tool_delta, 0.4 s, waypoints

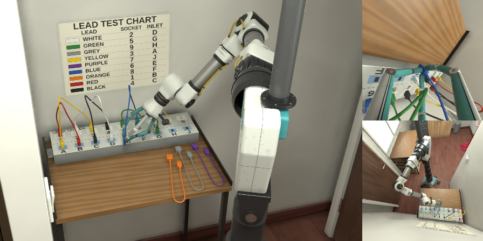R -179 1193 1649, -63 76 -17, -72 -66 -22, 12, tips 0 -7 196, 14 6 198, -13 5 198. Base. Camera 2116, 2 56 83, 100 -3 0

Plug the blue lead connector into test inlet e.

R477496499497500499488t500507498i474492489m527495489 B500500500
